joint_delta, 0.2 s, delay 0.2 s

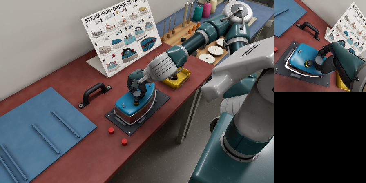R joints 133 58 -124 139 -110 77 -85, 430 -168 94, 0 0 -100, 97 -24 0, 25, tips 15 26 124, 24 66 125, 7 66 125, -10 42 56, -22 42 51. Torso joints 551. Base. Camera 113 308 707, 38 -57 -72, -83 -56 0

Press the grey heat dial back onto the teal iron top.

R494499498501493498504485t502522493i498487496m500489496r500500500l500500500
